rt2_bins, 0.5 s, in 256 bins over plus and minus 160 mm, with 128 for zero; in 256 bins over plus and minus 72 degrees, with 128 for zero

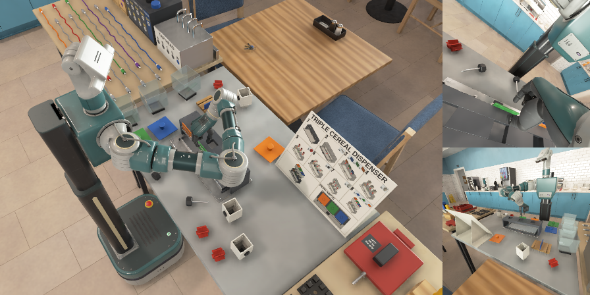R 371 -126 155, -4 0 -100, -99 13 4, 17, tips 15 22 125, 16 65 126, 6 44 74, -10 41 65, -21 39 59. Base. Camera -67 -862 1320, 34 47 -82, 81 -59 0

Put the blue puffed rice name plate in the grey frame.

0 182 192 123 128 129 79 226 128 130 128 127 128 128 128 128 128 128 128 128 128 128 128 128 128 128
